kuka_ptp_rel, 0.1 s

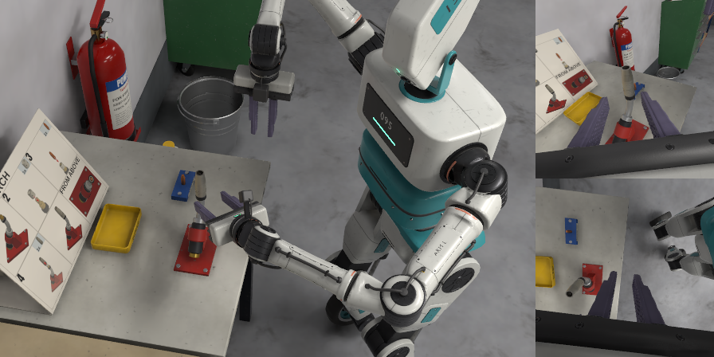R joints 146 37 -123 110 -48 83 4, 375 -166 324, 0 0 -100, -81 59 0, 29. L joints 73 29 -78 84 121 -41 -53, 537 -85 216, 9 -90 -42, -100 -10 0, 58. Torso joints 374. Base. Camera 915 984 1516, -30 -61 -73, -91 41 3

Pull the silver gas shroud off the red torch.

R: PTP_REL {A1 0.61, A2 -0.31, A3 -0.77, A4 0.00, A5 0.46, A6 -0.43, A7 5.08}
L: PTP_REL {A1 -0.18, A2 -0.98, A3 -0.19, A4 -0.63, A5 -0.45, A6 0.40, A7 0.14}
L: GRIP(52.5)
